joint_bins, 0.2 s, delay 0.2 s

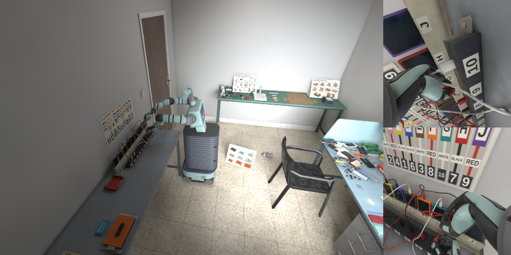R joints 107 15 -62 71 72 -74 116, 593 217 1016, 4 58 -81, 100 0 5, 0, tips 15 32 91, 16 43 92, 6 37 56. L joints 109 39 -116 98 80 -120 107, 603 228 843, 14 89 -43, -99 13 -4, 0, tips 4 -33 103, 18 -39 104, 9 -48 107. Torso joints 156. Base. Camera -231 1957 2147, 14 -82 -55, -99 -16 -1

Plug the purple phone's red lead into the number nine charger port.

129 128 128 128 129 127 128 1 128 128 128 128 128 128 128 128 128 129 129 128 129 129 127 128 0 128 128 128 128 128 128 128 128 128 128 128 128 128
